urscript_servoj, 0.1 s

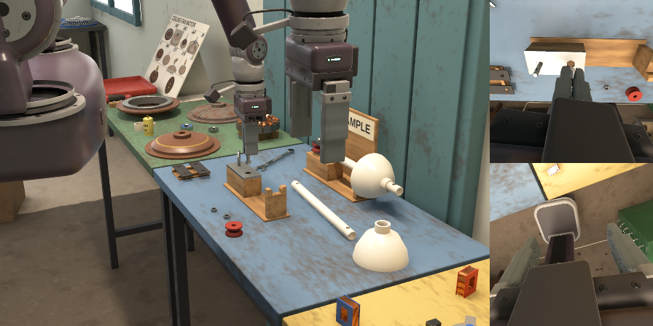R joints 0 17 19 113 0 31 0, 397 -191 1134, 0 0 -100, 0 -100 0, 94. L joints 23 57 25 72 0 25 -25, 470 366 932, 0 0 -100, -2 -100 0, 6. Torso joints 889. Camera 125 -855 1368, 25 90 -35, 96 -27 -2
servoj([0.0086, 0.2925, 0.3341, 1.9807, -0.0022, 0.5343, -0.0069]) # right
rq_move(0) # right
servoj([0.4072, 1.0003, 0.4367, 1.2569, -0.0004, 0.4451, -0.4291]) # left
rq_move(238) # left
set_torso([0.889])

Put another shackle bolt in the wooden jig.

servoj([0.4076, 1.0128, 0.4390, 1.2505, -0.0003, 0.4370, -0.4295]) # left
rq_move(254) # left
